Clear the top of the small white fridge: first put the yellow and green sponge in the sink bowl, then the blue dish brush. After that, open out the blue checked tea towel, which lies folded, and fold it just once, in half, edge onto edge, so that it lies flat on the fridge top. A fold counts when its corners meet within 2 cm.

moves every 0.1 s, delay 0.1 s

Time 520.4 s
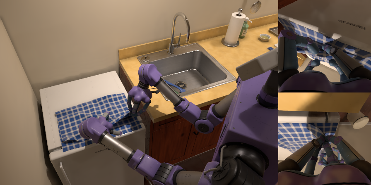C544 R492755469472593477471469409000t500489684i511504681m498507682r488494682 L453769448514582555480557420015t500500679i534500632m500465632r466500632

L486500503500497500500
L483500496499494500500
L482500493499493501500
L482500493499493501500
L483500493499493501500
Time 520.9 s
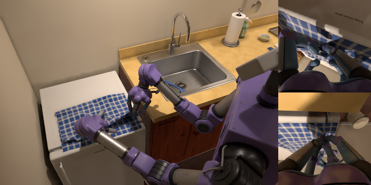C544 R492755469472593477471469409000t500489684i511504681m498507682r488494682 L445769449511583555485556418015t500500679i534500632m500465632r466500632

L482499493499492500500
L482500493499492500500
L482500493499493501500
L483500492498494501500
L485499494499494500500
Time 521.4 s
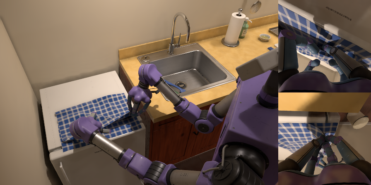C544 R492755469472593477471469409000t500489684i511504681m498507682r488494682 L436769446503584554496554416015t500500679i534500632m500465632r466500632

L491499497
hold
Ri466496476
hold
hold
hold
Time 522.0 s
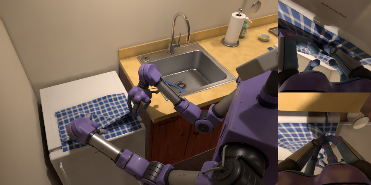C544 R492755469472593477471469409000t500489684i511504681m498507682r488494682 L431769444500585553500553415015t500500679i534500632m500465632r466500632

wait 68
L493500497499498500500
L486500495499495500500
L481500493499494500500
L479500492499494501500
L479500492500494501500
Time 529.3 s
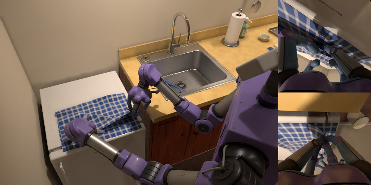C544 R492755469472593477471469409000t500489684i511504681m498507682r488494682 L426769442498585552505552415015t500500679i534500632m500465632r466500632

L480500493500493500500
L480499493499493500500
L481499494499494500500
L482500494500494501500
L483500494500494501500
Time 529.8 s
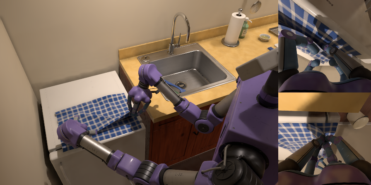C544 R492755469472593477471469409000t500489684i511504681m498507682r488494682 L415769438492586551515551415015t500500679i534500632m500465632r466500632

L483500494500494500500
L483499494500494500500
L484501493500494501500
L486500493500494501500
L488500492500494500500
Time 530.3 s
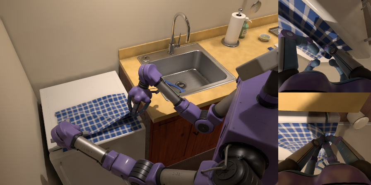C544 R492755469472593477471469409000t500489684i511504681m498507682r488494682 L406769435486586550524551418015t500500679i534500632m500465632r466500632

L490500490500495500500
L492500489500495500500
L495500488500496500500
L500500488500497501500
L503500487
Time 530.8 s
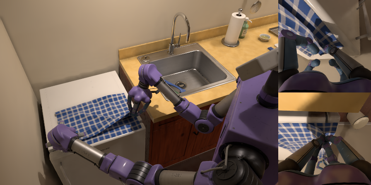C544 R492755469472593477471469409000t500489684i511504681m497507682r488494682 L401769430482586548531551420015t500500679i534500632m500465632r466500632

L504500487
L503501487
L504501489
L504500490
L502499494
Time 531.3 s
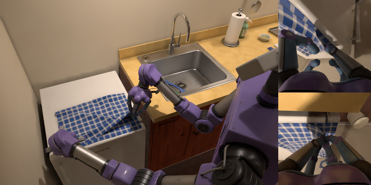C544 R492755469472593477471469409000t500489684i511504681m497507682r488494682 L403769423480586548532552421015t500500679i534500632m500465632r466500632

hold
hold
hold
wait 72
L504500501
L507500503
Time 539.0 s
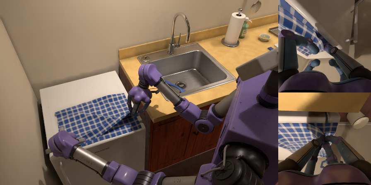C544 R492755469472593477471469409000t500489684i511504681m497507682r488494682 L403769421480586548532552421015t500500679i534500632m500465632r466500632

L510500505
L510500505
L510501504
L508500504
hold
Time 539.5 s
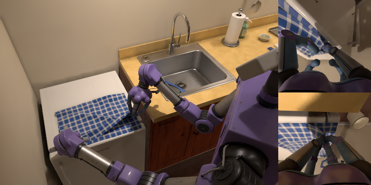C544 R492755469472593477471469409000t500489684i511504681m497507682r488494682 L408769424480585548532552421015t500500679i534500632m500465632r466500632

L502500501
hold
hold
hold
hold
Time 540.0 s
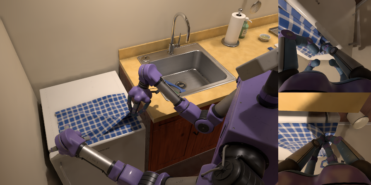C544 R492755469472593477471469409000t500489684i511504681m497507682r488494682 L409769424480586548532552421015t500500679i534500632m500465632r466500632

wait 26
Lm500504502
hold
Lm500504502
Lm500505502
hold
Lm500505501
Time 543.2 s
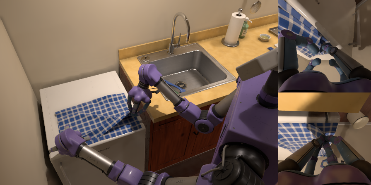C544 R492755469472593477471469409000t500489684i511504681m497507682r488494682 L409769424480586548532552421010t500500679i534500632m500470634r466500632

Lm500505501
Lm500505501
Lm500505501
Lm500504501
Lm500503502
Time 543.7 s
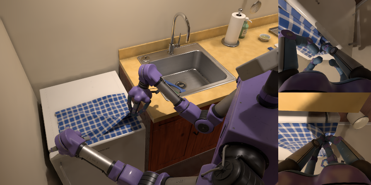C544 R492755469472593477471469409000t500489684i511504681m497507682r488494682 L409769424480586548532552421003t500500679i534500632m500477636r466500632

Lm500501503
Lm500500503
Lm500500503
Lm500500503
Lm500500503
Lm500499504
Lm500499504
Lm500499504
Lm500499504
Lm500499504
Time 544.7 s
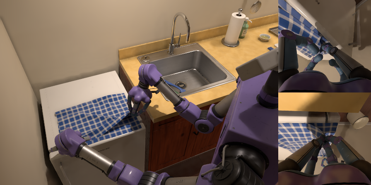C544 R492755469472593477471469409000t500489684i511504680m497507682r488494682 L409769424480586548532552421003t500500679i534500632m500478647r466500632

Lm500498504
Lm500498504
Lm500498504
hold
Lm500498503
Lm500498503
Lm500498503
Lm500498503
Lm500498503
Lm500498503
Lm500498503
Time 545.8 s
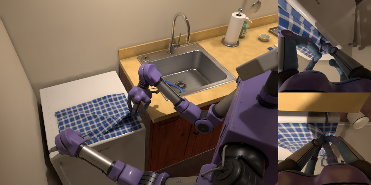C544 R492755469472593477471469409000t500489684i511504680m497507682r488494682 L409769424480586548532552421008t500500679i534500632m500472659r466500632

Lm500498503
Lm500498503
Lm500498503
Lm500498503
Lm500498503
Lm500498503
Lm500498503
Lm500498503
Lm500498503
Lm500497503
Lm500497503
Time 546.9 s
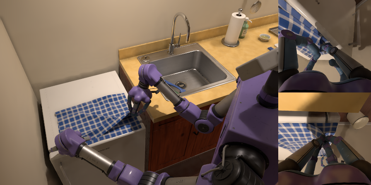C544 R492755469472593477471469409000t500489684i511504680m497507682r488494682 L409769424480586548532552421015t500500679i534500632m500465669r466500632

Lm500497503
Lm500497503
Lm500497503
Lm500497503
Lm500505501
Lm500505501
Lm500505501
Lm500505501
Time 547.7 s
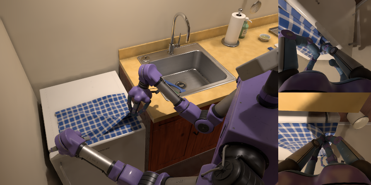C544 R492755469472593477471469409000t500489684i511504680m497507682r488494682 L409769424480586548532552421017t500500679i534500632m500464675r466500632

Lm500505501
Lm500505501
Lm500505501
Lm500505501
Lm500505500
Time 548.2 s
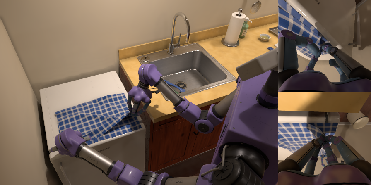C544 R492755469472593477471469409000t500489684i511504680m497507682r488494682 L409769424480586548532552421011t500500679i534500632m500469676r466500632

Lm500505500
Lm500505500
Lm500505500
Lm500505500
Lm500505500
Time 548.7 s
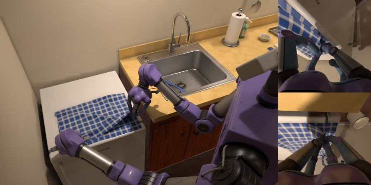C544 R492755469472593477471469409000t500489684i511504680m497507682r488494682 L409769424480586548532552421004t500500679i534500632m500477677r466500632

Lm500505500
Lm500505500
Lm500505500
Lm500505500
Lm500505500
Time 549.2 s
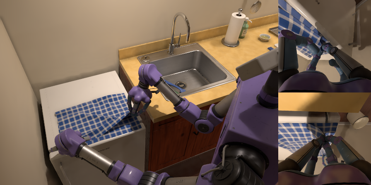C544 R492755469472593477471469409000t500489684i511504680m497507682r488494682 L409769424480586548532552421000t500501679i534500632m500482678r466500632

Lm500505500
Lm500505499
Lm500505499
Lm500505499
hold
Lm500505499
hold
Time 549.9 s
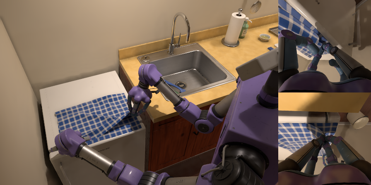C544 R492755469472593477471469409000t500489684i511504680m497507682r488494682 L409769424480586548532552421000t500504681i534500632m500486680r466500632

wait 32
R500501500 L498496498500498500500
R501502499 L496492496500496500500
R501503499499500499500 L495489495500494500500
R501503499 L495490495500494499500
R502504499500500499500 L494491495500494500500
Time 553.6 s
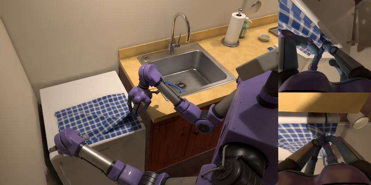C544 R492755468473593477471469409000t500489684i511504680m497507682r488494682 L408766423478585547536552423000t500504681i534500632m500486681r466500632

R502505498500500499500 L493492494500493500500
R502506498499500499500 L492495494500492500500
R502506499499500498500 L491498494500493500500
R503506499 L493500494500493500500
R502506498499500499500 L494502494500494500500
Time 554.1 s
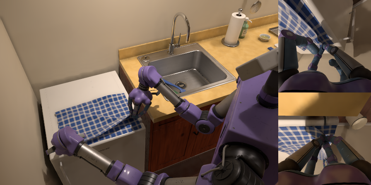C544 R494758468475594476470469410000t500489684i511504680m497507682r488494682 L404762420472586544546552428000t500504681i534500632m500486681r466500632

R502508498499500498500 L496506496500496500500
R501509498499500498500 L498508496500497500500
R501509498499500498500 L500509497
R501509499499500498500 L501508498
R501509499499501498500 L501508498
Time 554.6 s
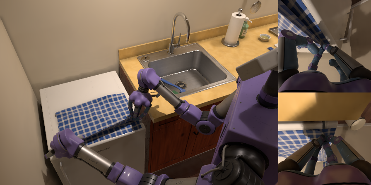C544 R494763467478594474469468410000t500489684i511504680m497507682r488494682 L402766417469586542551552432000t500504681i534500632m501485681r466500632

R501508499499501498500 L500507498500499500500
R501505499499500499500
hold
hold
hold
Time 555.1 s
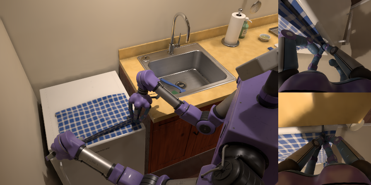C544 R495766466480594473468468411000t500489684i511504680m497507682r488494682 L402768417469586541552552432000t500504681i534500632m501485681r466500632

L500500500
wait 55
R499494503502499502500 L498494505
R498488507504498503500 L496487511
R496482510506498504500 L494479517
R495478513507498505500 L492476520
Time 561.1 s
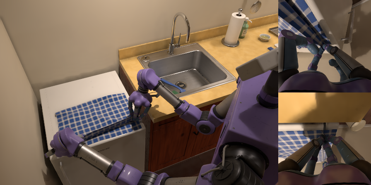C544 R494762468478595476470470409000t500489684i510505680m496506682r488494682 L401764420469586542552552432000t500504681i534500632m501485681r466500632

R494474515509498506500 L491471522499499500500
R493472517510498505500 L491469524500498500500
R493469518510499505500 L490466525501498501500
R492467520510500505500 L490464525501498502500
R492467521511500504500 L490462527503497503500
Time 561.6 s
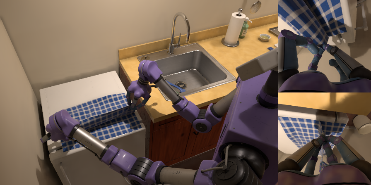C544 R490747477469595491475483405000t500489684i510505680m496506682r488494682 L396748432468585541553552434000t500504681i534500632m501485681r466500632

R491465521512501504500 L490463527505496504500
R491465520512501503500 L490463527506497505500
R491465521511501503500 L490462527506497506500
R491465522511501503500 L489463528507496507500
R491466522511502502500 L490465528507496507500
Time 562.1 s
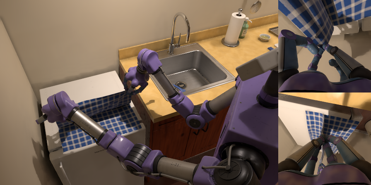C544 R485729489463592511475501403000t500488684i510505680m496506682r488494682 L390728447458578547552562442000t500504680i534500632m500485681r466500632

R491467521510502502500 L490467526506497506500
R491469521510502502500 L490468526506497506500
R492473521510502501500 L490471526506497506500
R491476520509502500500 L491475526506498506500
R491481521509502500500 L490480525506498506500
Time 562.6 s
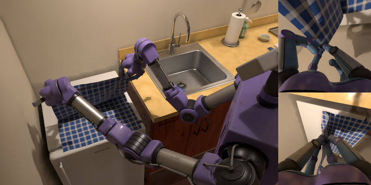C544 R480713501462588528471518406000t500488684i510505680m496506682r488494682 L384710461448568552548574452000t500504680i534500632m500485681r466500632

R491485520509502499500 L490485524505499506500
R492493517509502498500 L492492520504499504500
R493498514508502498500 L494499516502500502500
R497500508505501499500 L497501509501500501500
R499501503 L499500503
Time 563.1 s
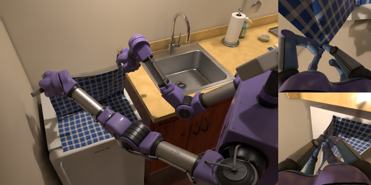C544 R476708511466584542469532410000t500488684i510505680m496506682r488493681 L380705472443561555544579458000t500504680i534500632m500485681r466500632

hold
hold
R500500500501500500500
hold
hold
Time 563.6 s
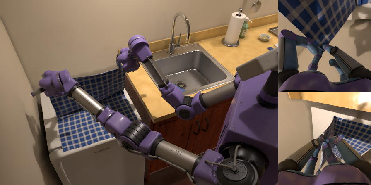C544 R476708511466584543469533411000t500488684i510505680m496506682r488493681 L380705473443560555544580458000t500504680i534500632m500485681r466500632

hold
hold
hold
hold
hold
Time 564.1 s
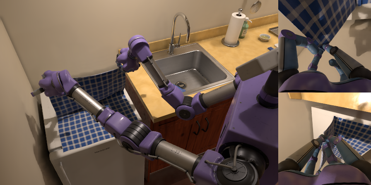C544 R476708511466584543469533411000t500488684i510505680m496506682r488493681 L380705473443560555544580458000t500504680i534500632m500485681r466500632

hold
hold
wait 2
R500491499501501500500 L499491500500500501500
R500482499501502500500 L499482500501500501500
R500474499502503499500 L500474500501500501500
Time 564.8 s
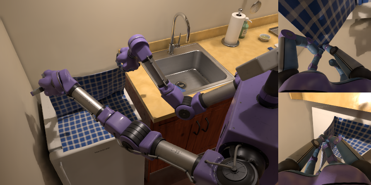C544 R476705511466583544468534411000t500488684i510505680m496506682r488493681 L380703473442560555543580458000t500504680i534500632m500485681r466500632

R500470500502504498500 L500470500501500501500
R500467499503504499500 L500467500501500501500
R500466498503504499500 L500466499501500501500
R500467499503504499500 L501466499501500501500
R499468499503503499500 L500469499501500501500
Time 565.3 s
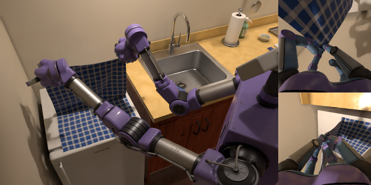C544 R476689511471582549463538415000t500488684i510505680m496506682r488493681 L380686473441557557541582460000t500504680i534500632m500485681r466500632

R500474499503503500500t500533481 L500474500501500501500
R500480500503502500500 L500481500501500501500
R500490500502501500500 L500490500
hold
R500500500
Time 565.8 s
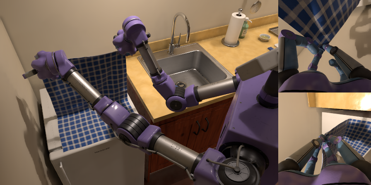C544 R476678511473580553460541418000t500488684i510505680m496506682r488493681 L380676472440556557540583461000t500504680i534500632m500485681r466500632

hold
hold
hold
hold
hold
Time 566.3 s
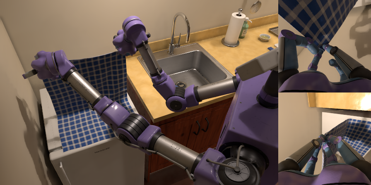C544 R476678511473580553460541418000t500488684i510505680m496506682r488493681 L380676472440556558540583461000t500504680i534500632m500485681r466500632

hold
hold
hold
hold
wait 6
R498505505499501500500 L498505506501500502500
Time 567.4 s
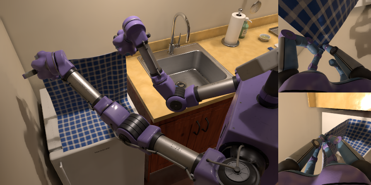C544 R476678511473580553460541418000t500488684i510505680m496506682r488493681 L380676472440556558540583461000t500504680i534500632m500485681r466500632

R495511511498501499500 L496512511503499504500
R493516517497501499500 L494519515505499505500
R493518519497501499500 L493520517506499506500
R493519519496500499500 L493522518506499507500
R493521520495500499500 L493524519506498507500
